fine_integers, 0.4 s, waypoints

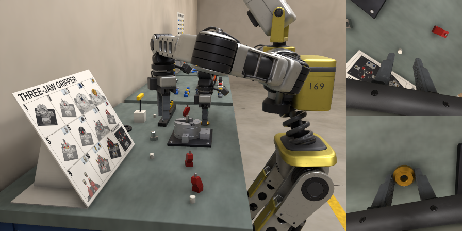R 287 -199 875, 0 0 -100, 0 100 0, 38. L 401 183 1005, 0 0 -100, -44 90 0, 36. Base. Camera 242 1135 1257, 13 -96 -26, -99 -13 0
28651,-19873,87463,-44,-31381,-23,3769,40115,18338,100452,-7065,30575,-23,3557,0,0,0

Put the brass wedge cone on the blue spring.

29130,-19453,90891,-37,-31383,-18,2770,40117,18337,100450,-7065,30575,-24,3557,1,0,0
